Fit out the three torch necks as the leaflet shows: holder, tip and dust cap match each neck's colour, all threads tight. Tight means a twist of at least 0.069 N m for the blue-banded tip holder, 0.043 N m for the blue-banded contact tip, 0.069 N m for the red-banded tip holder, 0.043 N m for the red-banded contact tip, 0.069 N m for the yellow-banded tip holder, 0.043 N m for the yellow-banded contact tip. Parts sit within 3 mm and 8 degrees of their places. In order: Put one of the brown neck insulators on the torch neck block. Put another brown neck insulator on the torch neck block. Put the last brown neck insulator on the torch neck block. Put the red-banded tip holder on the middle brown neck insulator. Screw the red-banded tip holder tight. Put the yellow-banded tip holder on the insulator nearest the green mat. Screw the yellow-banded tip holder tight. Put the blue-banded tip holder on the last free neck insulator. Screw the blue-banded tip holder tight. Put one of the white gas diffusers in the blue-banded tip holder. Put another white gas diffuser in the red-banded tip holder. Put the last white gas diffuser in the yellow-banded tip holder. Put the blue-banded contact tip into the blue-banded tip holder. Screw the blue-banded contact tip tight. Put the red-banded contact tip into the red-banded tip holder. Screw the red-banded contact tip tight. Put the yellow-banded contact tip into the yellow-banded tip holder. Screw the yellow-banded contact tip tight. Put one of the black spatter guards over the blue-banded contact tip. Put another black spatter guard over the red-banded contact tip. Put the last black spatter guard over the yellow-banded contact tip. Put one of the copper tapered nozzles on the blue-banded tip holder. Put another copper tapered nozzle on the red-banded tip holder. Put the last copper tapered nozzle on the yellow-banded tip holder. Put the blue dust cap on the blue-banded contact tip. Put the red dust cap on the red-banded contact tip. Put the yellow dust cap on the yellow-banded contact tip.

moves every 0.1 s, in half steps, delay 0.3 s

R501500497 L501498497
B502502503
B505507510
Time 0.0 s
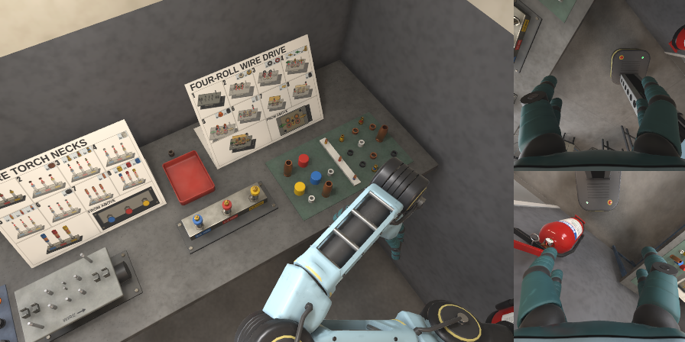C560 R642676294500600499407500537111t519434631i519566631m481566631r481434631e706610254 L553693318500600500593500463112t519566631i519434631m481434631r481566631e504644260

B511515520
B516523531
B522530541
B526537550
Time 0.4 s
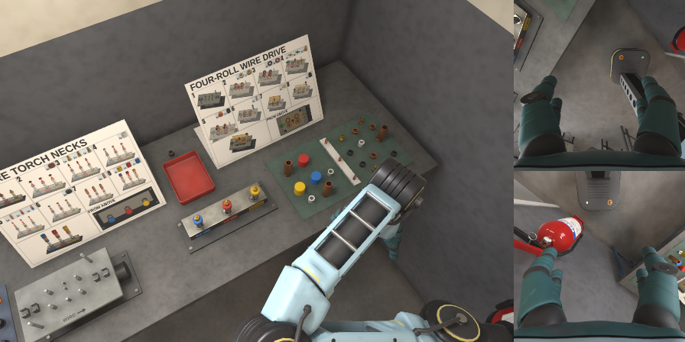C560 R639676297500600500406500534111t519434631i519566631m481566631r481434631e703610259 L550692319500600500594500466112t519566631i519434631m481434631r481566631e502644260

B530543558
B533548566
B536553572
R498498496 L498500496 B538557576
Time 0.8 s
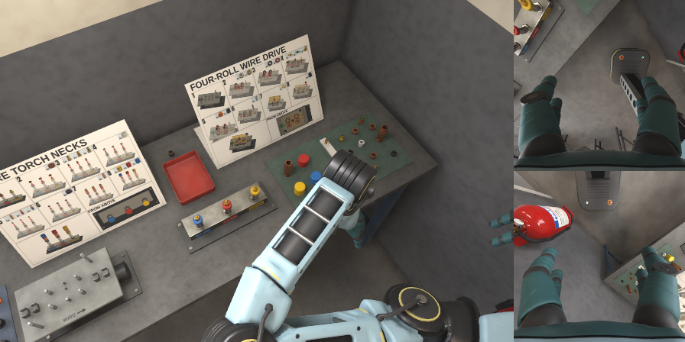C560 R615676317500600499402500519111t519434631i519566631m481566631r481434631e688610285 L524693324500600500598500481112t519566631i519434631m481434631r481566631e488644259

B540560579
B541561582
B541561582
B540560581
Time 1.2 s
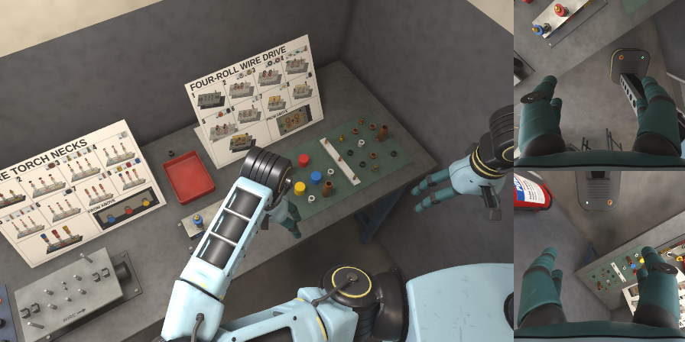C560 R579676337500600499400500497111t519434631i519566631m481566631r481434631e658610321 L488693324500600500600500503112t519566631i519434631m481434631r481566631e468644252

B538559579
B537556575
B535552569
B532546563
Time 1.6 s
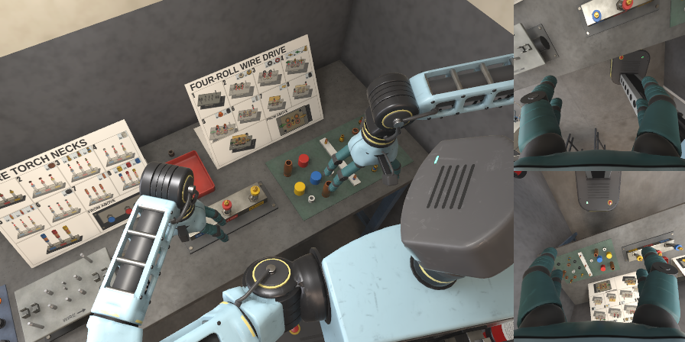C560 R541676348501600499403501477111t519434631i519566631m481566631r481434631e617610351 L455693317501600500597499523112t519566631i519434631m481434631r481566631e448644240

B528541556
B524534547
B520527538
B515520528
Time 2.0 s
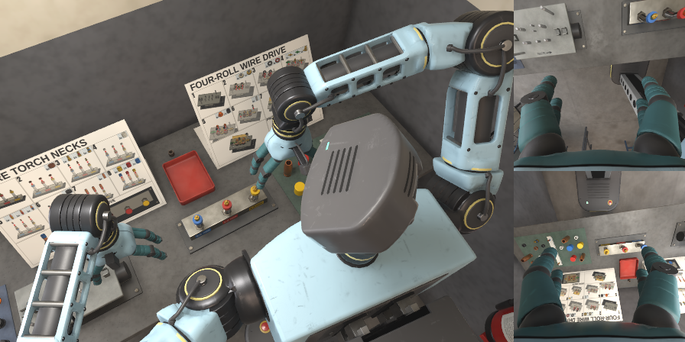C560 R506676351501600500409501459111t519434631i519566631m481566631r481434631e580610368 L427693304501600500591499541112t519566631i519434631m481434631r481566631e435644228

B509513517
hold
hold
hold
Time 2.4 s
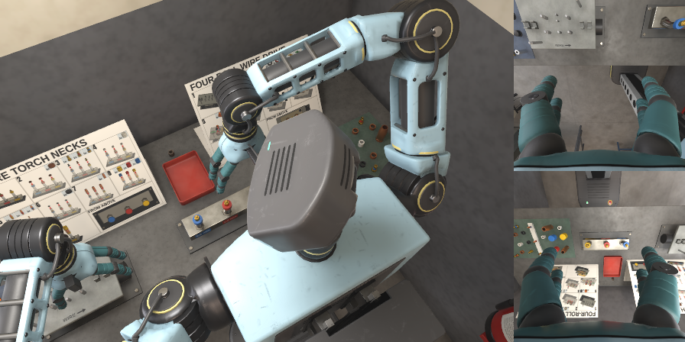C560 R490676350501600500413501451111t519434631i519566631m481566631r481434631e563610373 L415693296501600500587499549112t519566631i519434631m481434631r481566631e429644221

hold
hold
hold
hold
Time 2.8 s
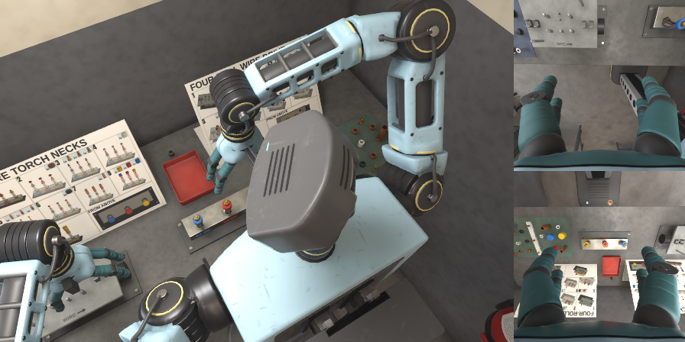C560 R491676350500600500413500451111t519434631i519566631m481566631r481434631e562610373 L416693296500600500587500549112t519566631i519434631m481434631r481566631e429644221

hold
hold
hold
hold
